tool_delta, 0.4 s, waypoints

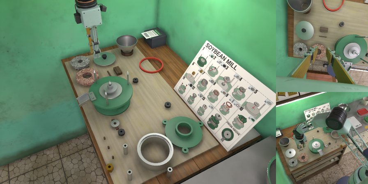R -216 640 909, 1 100 0, 45 0 -89, 40. Base. Camera 835, 0 72 70, 100 0 0

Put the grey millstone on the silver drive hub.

R500501500500500500500 B500523500
